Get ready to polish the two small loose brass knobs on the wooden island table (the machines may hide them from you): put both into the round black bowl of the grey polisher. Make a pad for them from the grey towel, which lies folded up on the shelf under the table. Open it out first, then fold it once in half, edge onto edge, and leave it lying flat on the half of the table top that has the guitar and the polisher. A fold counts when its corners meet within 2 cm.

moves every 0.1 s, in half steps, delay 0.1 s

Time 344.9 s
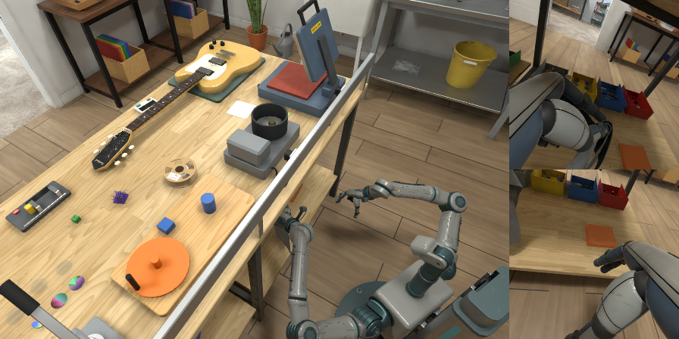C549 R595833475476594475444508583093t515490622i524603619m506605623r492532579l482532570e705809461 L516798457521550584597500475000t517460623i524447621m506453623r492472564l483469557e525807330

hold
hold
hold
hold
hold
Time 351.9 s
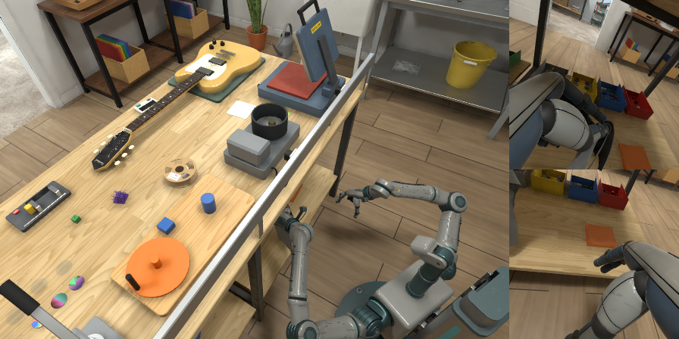C549 R595833475476594475444508583093t515490622i524603619m506605623r492532579l482532570e706809461 L516798457521550584597500475000t517460623i524447621m506454622r492472564l483469557e525807330

hold
hold
hold
hold
hold
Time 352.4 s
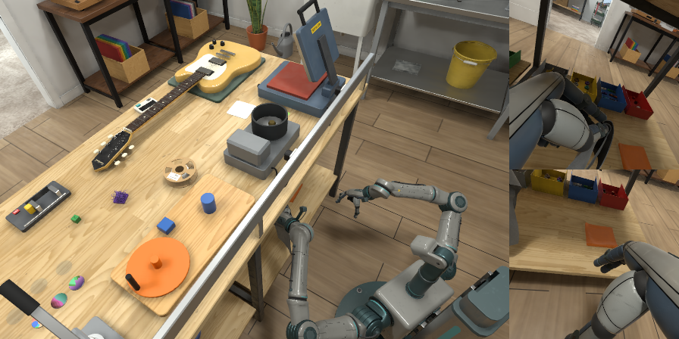C549 R595833475476594475444508583093t515490622i524603619m506605623r492532579l482532570e706809461 L516798457521550584597500475000t517460623i524447621m506454622r492472564l483469557e525807330

hold
hold
hold
hold
hold
hold
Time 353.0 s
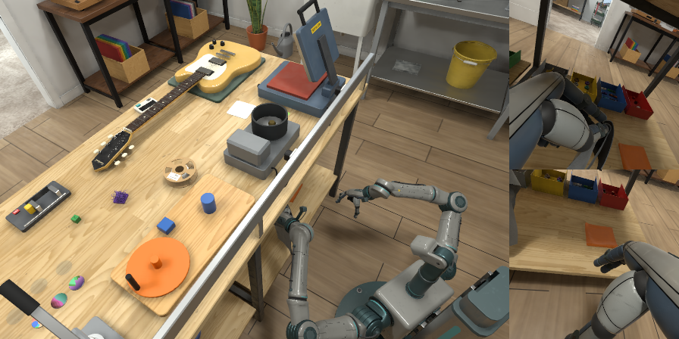C549 R595833475476594475444508583093t515490622i524603619m506605623r492532579l482532570e706809461 L516798457521550584597500475000t517460623i524447621m506454622r492472564l483469557e525807330

hold
hold
R487496488499510513500t500504501i500498501m500498501r500500499
R477494475499520524500t500515502i500494502m500492501r500499496l501499498
R472492471501522528500t500505500i500496501m500496500r500500499l501500500
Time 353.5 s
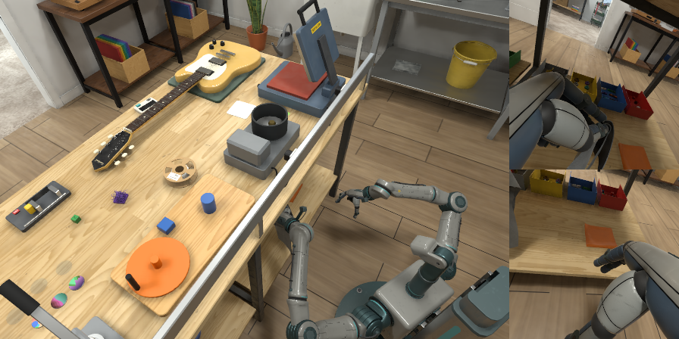C549 R594832473472593475446506584093t515491622i524603619m506605623r492532578l482532570e706810461 L516798457521550584597500475000t517460623i524447621m506454622r492472564l483469557e525807330

R471494470502524530500t500501499i500496501m500498499
R469494468501524528500t500499499i500497501m500498499
R469494468501524528500t500502499i500497501m500496500
R469494468501524528500t500503500m500495500l500500501
R469494468502524530500t500504500i500496501m501495500
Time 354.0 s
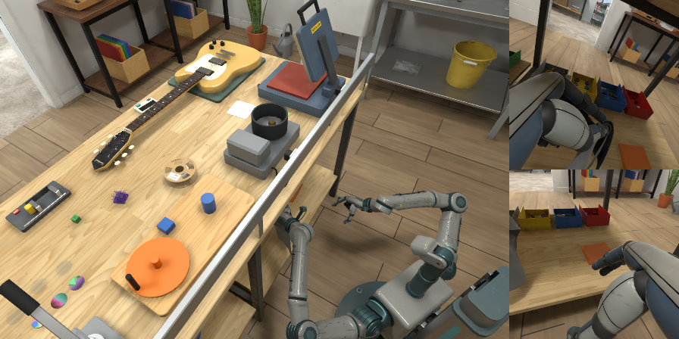C549 R585830466444582486466493594083t515498622i524596621m506598623r492532578l482532570e706810461 L516798457521550584597500475000t517460623i524447621m506454622r492472564l483469557e525807330

R471494470501524528500t500504500i500495501m501495500
R469496471501524528500t500504500i500495501m500495500
R468496470501524528500t500503500i500496501m500495500
R468494467501524528500t500503500i500493501m500495500e439476503
R469494468501524528500t500503500i500494500m500495500
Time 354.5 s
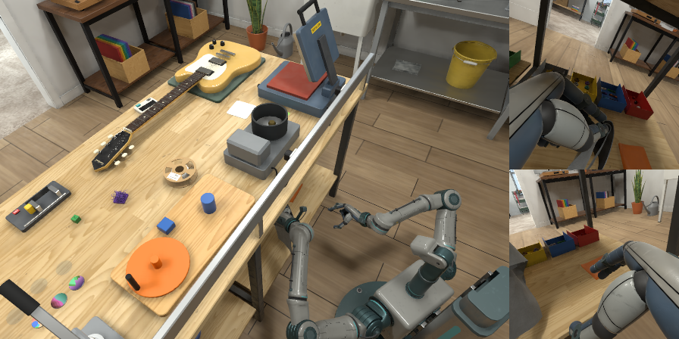C549 R576828458423563502491486599071t515504622i524590623m506590623r492532578l482532570e696805462 L516798457521550584597500475000t517460623i524447621m506454622r492472564l483469557e525807330

R466496469501524528500t500509500i500497500m500495500
R465496470504524528500t500505500i500498500m500495500
R462498470504524528500t500508500i500496500m500495500
R460498473501524528500t500501500m500495500
R455498472501524528500t500506500m500495500
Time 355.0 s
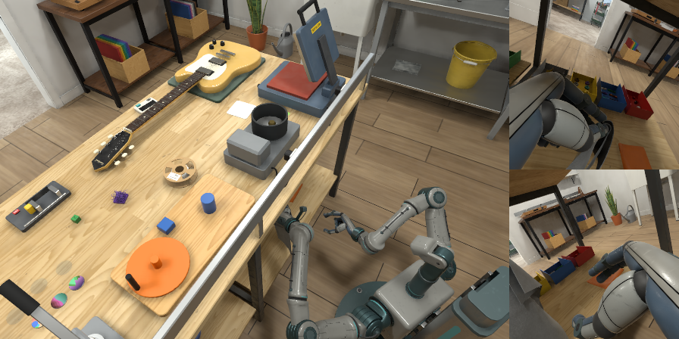C549 R566826450411541522517485597055t515512622i524583623m506582623r492532578l482532570e675795458 L516798457521550584597500475000t517460623i524447621m506454622r492472564l483469557e525807330

R454500473501524528500t500501500i500496500m500496500
R451500473501524528500t500502500i500496500m500496500
R448500473502524527500t500502500i500496500m500497500
R447500475502524527500t500503500i500495500m500496500
R444502475501524528500t500503500
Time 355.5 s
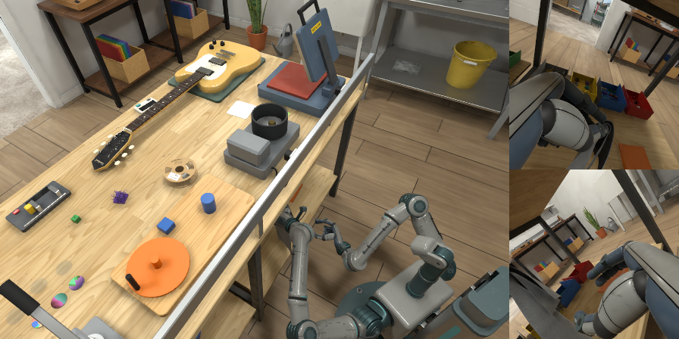C549 R553824444411516543542492590045t515516622i524577623m506576623r492532578l482532570e648789444 L516798457521550584597500475000t517460623i524447621m506454622r492472564l483469557e525807330

R450502478501522525500t500503500i500497500
R468502484501514517500t500504500
Rt500507498i500496499m500496499r500499499l501500499
Rt501513497i499493499m500493498r500499496l501499497
Rt500501500i500501500m500501500r499500500l500500501
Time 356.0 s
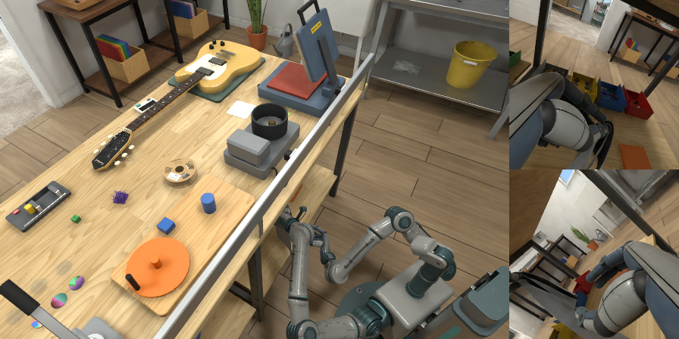C549 R543824440417500556556500583035t515522622i524572623m506572623r492531578l482532570e632791431 L516798457521550584597500475000t517460623i524447621m506454622r492472564l483469557e525807330

Rr500500501
Rl500501502
hold
hold
R491498516498502496500
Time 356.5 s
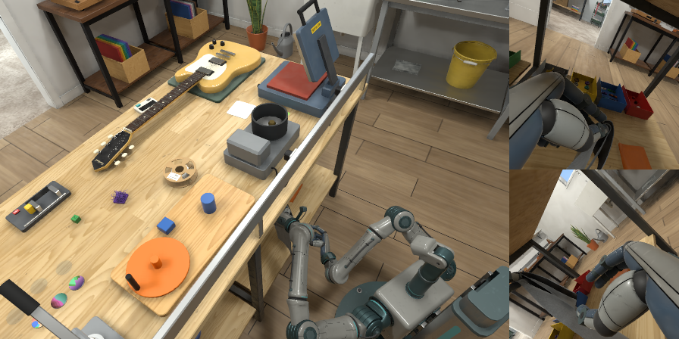C549 R543824440417500556556500583034t515523622i524573623m506573623r492531578l481532570e633791431 L516798457521550584597500475000t517460623i524447621m506454622r492472564l483469557e525807330

R481498535496504493500
R479498543496504493500
R479498540496502493500t500501500e499520524
R480498539494502492500t499500500i500499500m500499500e499522524
R479498540494504492500t500501500i500501500m500499500
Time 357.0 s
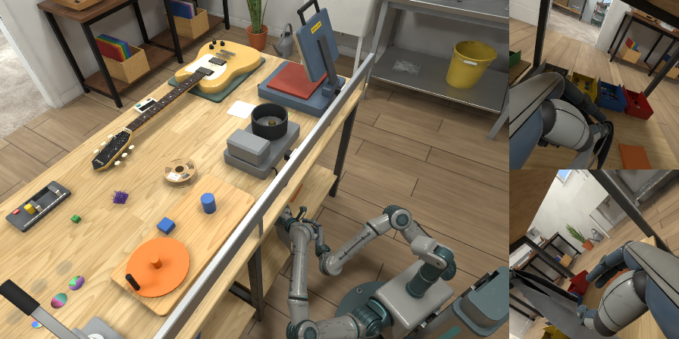C549 R538824449419507558558500581034t515523622i524573623m506573623r492531578l481532570e632794435 L516798457521550584597500475000t517460623i524447621m506454622r492472564l483469557e525807330

R477496539496502493500i500499500
R480498536496502493500
R489498523
hold
R500500500
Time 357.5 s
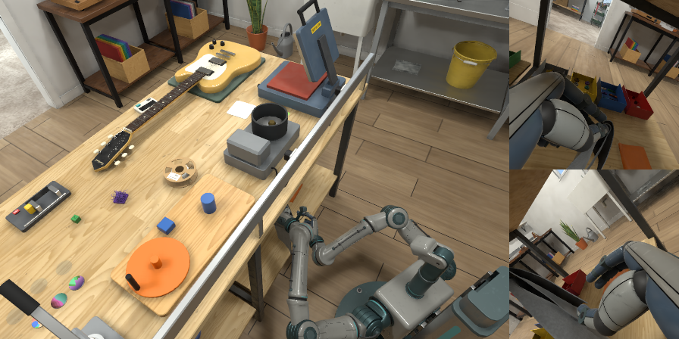C549 R534823458421514560560500580033t515524622i524572623m506572623r492531578l481532570e631799438 L516798457521550584597500475000t517460623i524447621m506454622r492472564l483469557e525807330

hold
R499500501
R495500511
R489500520
R487500526
R487500526
R485500527
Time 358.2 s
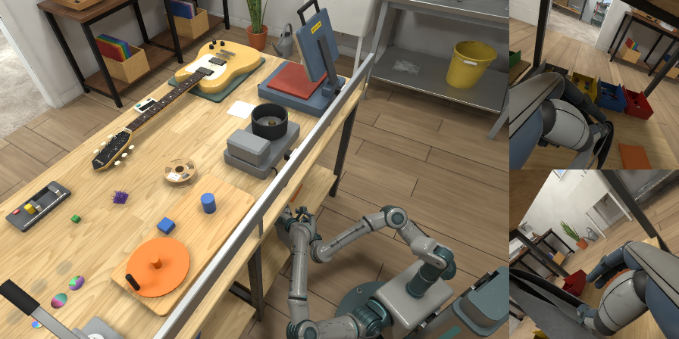C549 R531823461421514560560500580032t515524622i524571623m506572623r492531578l481532570e631800439 L516798457521550584597500475000t517460623i524447621m506454622r492472564l483469557e525807330

R487500523
R492500514
hold
hold
hold
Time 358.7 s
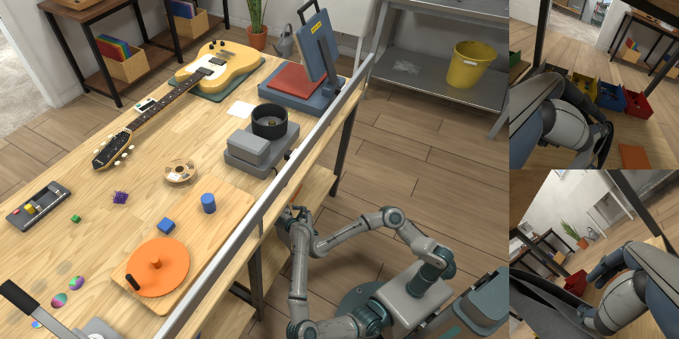C549 R529823466421514560560500580032t515524622i524571623m506572623r492531578l481532570e630803441 L516798457521550584597500475000t517460623i524447621m506454622r492472564l483469557e525807330

Rt500503500i500497500m500497500
Rt500505500i500496500m500495500
Ri500496500
Rt500504500i500496500m500495500
Rt500504500i500496500m500495500
Rt500504500i500495500m500495500
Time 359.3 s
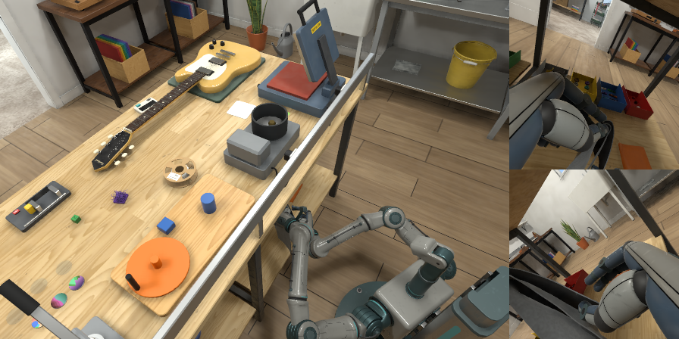C549 R529823466421514560560500580021t515529622i524566623m506565623r492531578l481532570e630803441 L516798457521550584597500475000t517460623i524447621m506454622r492472564l483469557e525807330

Rt500504500i500495500m500495500
Rt500504500i500495499m500495500
Rt500504500i500496499m500495500
Rt500504500i500497499m500495500
Rt499504500i501500500m500495500
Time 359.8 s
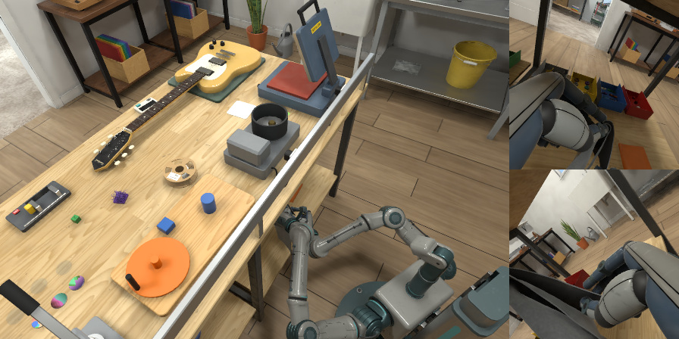C549 R529823466421514560560500580007t516536622i524559622m506557623r492531578l481532570e630803441 L516798457521550584597500475000t517460623i524447621m506454622r492472564l483469557e525807330

Rt499504500i500501500m500495500
Rt500504500m500495500
Rt500505500m500495500
Rt500505500i500503501m500495500
Rt500506499i500506501
